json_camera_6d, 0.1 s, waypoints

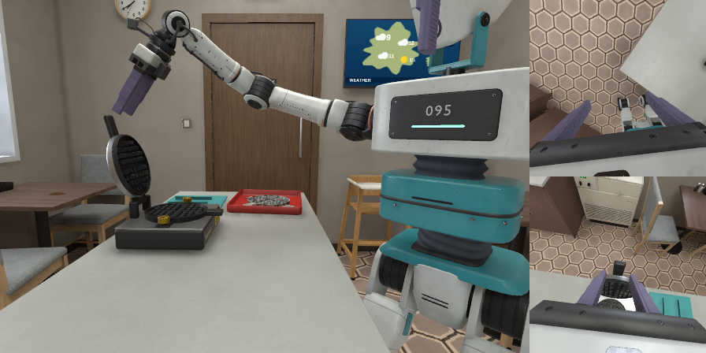R -373 -179 775, -57 81 13, 0 -15 99, 54. L 223 -138 264, -1 99 15, -67 -12 73, 128. Base. Camera 290, 1 -99 -15
{"right": {"position": [-0.373, -0.179, 0.775], "rotation": [-0.824, -0.561, -0.087, -0.001, -0.153, 0.988], "gripper": 0.054}, "left": {"position": [0.223, -0.138, 0.264], "rotation": [-0.740, 0.096, -0.666, -0.672, -0.118, 0.731], "gripper": 0.128}, "base": [0.000, 0.000, 0.000]}

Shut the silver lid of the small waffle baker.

{"right": {"position": [-0.385, -0.179, 0.775], "rotation": [-0.816, -0.571, -0.089, -0.001, -0.152, 0.988], "gripper": 0.054}, "left": {"position": [0.224, -0.138, 0.265], "rotation": [-0.740, 0.096, -0.666, -0.672, -0.118, 0.731], "gripper": 0.128}, "base": [0.000, 0.000, 0.000]}
